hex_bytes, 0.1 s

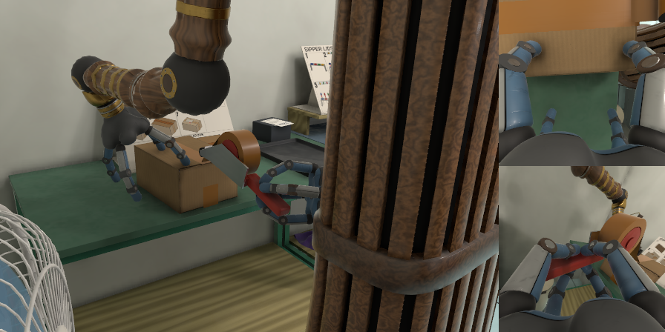R 37 365 888, -98 -15 -11, -16 40 90, 18, tips 0 -17 175, 13 -2 174, -14 20 175, -26 5 176. L -258 391 1075, 36 90 25, 93 -31 -22, 190, tips 0 105 179, 105 0 179, 0 -105 179, -105 0 179. Base. Camera 1296, 0 33 94, 100 -1 0

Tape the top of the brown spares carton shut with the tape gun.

7FB8007FD7FE7FE7EEFC88008007F48008008008008008008008008008008008008008008001AB800800800800800800800800800800800800800800800
